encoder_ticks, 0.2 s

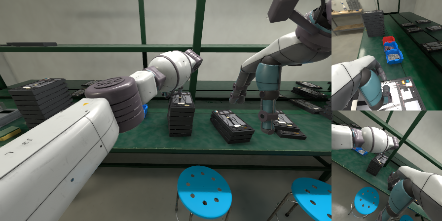R joints 118 52 -40 134 78 -115 67, 568 -196 355, 0 0 -100, 100 0 0, 119, tips 21 -13 152, 30 130 154, 6 130 155. L joints 129 -6 -81 31 53 -98 139, 1044 -28 198, 42 -18 -89, 11 -96 25, 5, tips 24 -40 133, 26 -77 135, 9 -54 93. Torso joints 279. Camera 269 2 507, 88 2 -47, 2 -100 0
3391,2642,1589,3572,2932,736,2813,119,21,-13,152,30,130,154,6,130,155,3518,1982,1127,2397,2652,929,3627,5,24,-40,133,26,-77,135,9,-54,93,279

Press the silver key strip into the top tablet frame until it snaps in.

3391,2642,1589,3572,2932,736,2813,119,21,-13,152,30,130,154,6,130,155,3518,1981,1127,2395,2652,929,3626,4,24,-40,133,26,-75,134,8,-54,93,279
